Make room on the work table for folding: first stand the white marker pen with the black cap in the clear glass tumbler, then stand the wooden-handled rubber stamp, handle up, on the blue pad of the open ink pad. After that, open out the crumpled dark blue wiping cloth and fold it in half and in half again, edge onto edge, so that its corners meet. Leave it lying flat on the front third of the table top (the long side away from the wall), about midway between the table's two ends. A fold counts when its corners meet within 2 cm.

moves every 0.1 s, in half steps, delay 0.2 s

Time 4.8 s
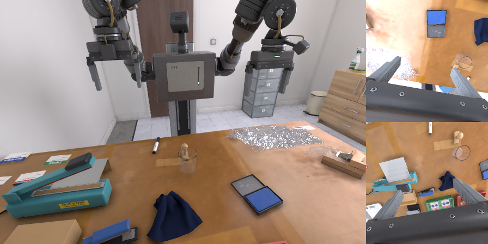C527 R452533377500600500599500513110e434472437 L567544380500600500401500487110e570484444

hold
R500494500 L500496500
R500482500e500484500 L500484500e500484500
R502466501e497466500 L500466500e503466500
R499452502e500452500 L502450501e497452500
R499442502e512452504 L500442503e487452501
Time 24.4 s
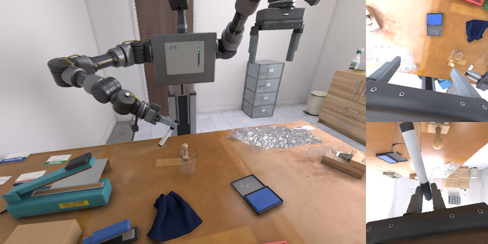C527 R493580399587549504483522596019e380530427 L567519381500600500401500487110e571459444

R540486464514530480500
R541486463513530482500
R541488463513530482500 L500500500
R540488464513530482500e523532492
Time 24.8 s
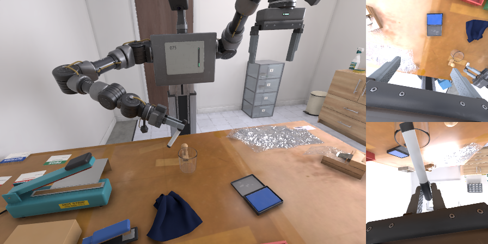C527 R501578393592539491504514599019e382536427 L567519381500600500401500487110e571459444

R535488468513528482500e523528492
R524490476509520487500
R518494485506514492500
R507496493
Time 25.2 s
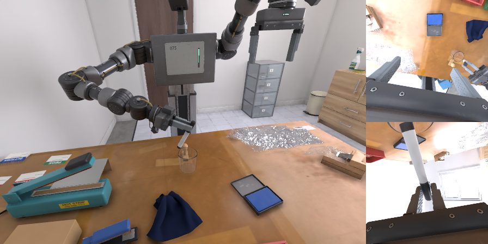C527 R509575385592528473527502596019e387543425 L567519380500600500401500487110e570459444

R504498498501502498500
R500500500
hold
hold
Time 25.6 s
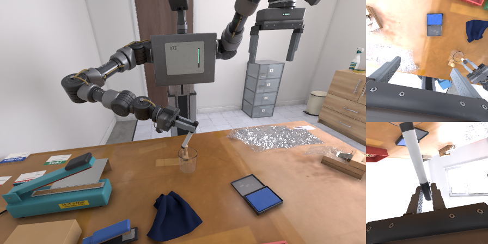C527 R511575383592526470531500595019e388545425 L567519380500600500401500487110e570459444

R500516503
R500536503
R500558503
R500570500
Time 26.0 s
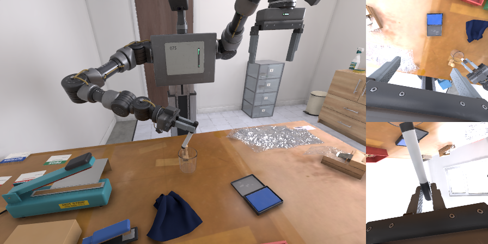C527 R511577384592526470531500595019e389547425 L567519381500600500401500487110e570459444

R500580503
R499578504
R499566504e513534509
R499548502e511522505
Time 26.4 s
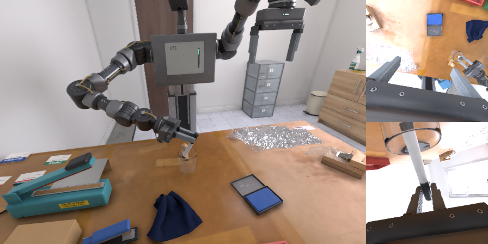C527 R511589384592526470531499595019e391553427 L567519380500600500401500487110e570459444

R500532500e508514503
R502520501500500500526e506510502
R500510500
hold
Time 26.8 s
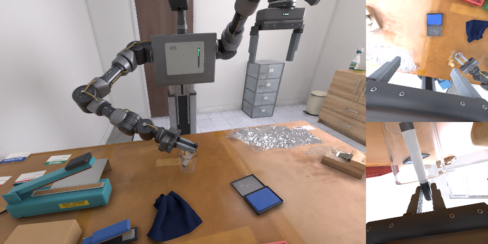C527 R511600384592526470531500595019e393559429 L567519380500600500401500487110e570459444

hold
hold
hold
R492490504 L496506502500504500460
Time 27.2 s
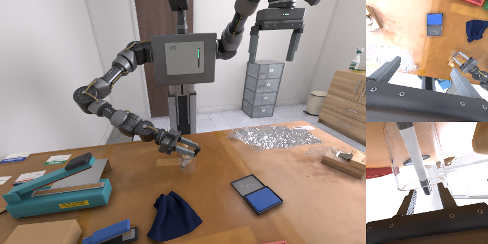C527 R511601384592526470531500595045e393559429 L567519380500600500401500487110e570459444

R481478506 L492512504497510500460
R466460510 L484522509497520500460e542488513
R456448513496500502520 L478530511494530501460e547484516
R456450511493496507500 L469538513494536501466e546492515
R462462503489490512500 L466540513493538503500
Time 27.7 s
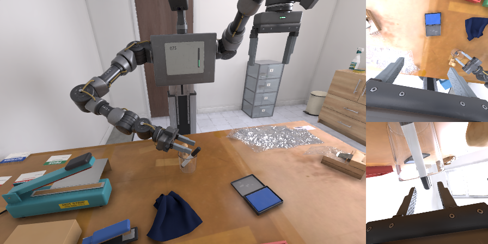C527 R507597385592526470531499595045e389557430 L565522381500600499400500493089e575458445

R475478490485484519500 L465542512493538503500
R484490484480482522500 L468542512493540503500
R489494480478480524500 L468542512493540503500
R488496482478480524500 L468542514494538501500
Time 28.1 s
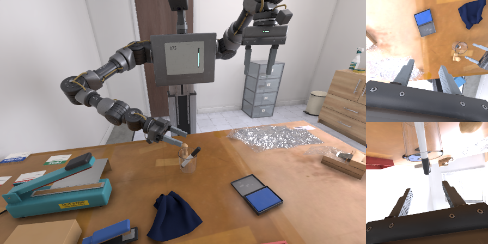C527 R499589386591533474523511597065e382545430 L558531384498600494403499523055e585458447

R488494482477480526500 L468540514494536501500
R487496481477480526500 L466542513494538501500
R489496480477480526500 L466542513493538503500
R489496480478482524500 L469542513493538503500e509510494
